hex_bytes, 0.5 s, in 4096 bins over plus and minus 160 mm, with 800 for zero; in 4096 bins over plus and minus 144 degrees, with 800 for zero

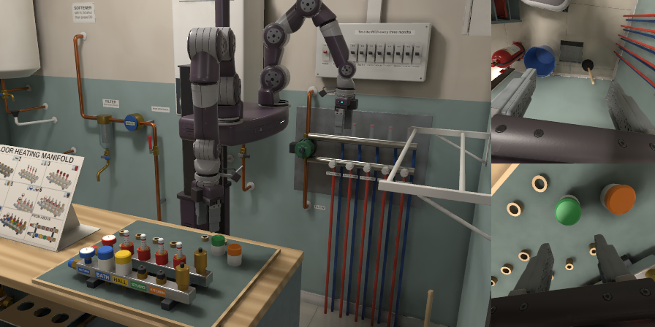R -106 528 1202, -1 100 -1, 61 0 -79, 56. L 378 351 1711, 0 100 0, 50 0 87, 94. Base. Camera 1505, 0 28 96, 100 0 0

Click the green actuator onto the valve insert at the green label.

97F7E79298018027DA66E7FE806802800800800000800800800
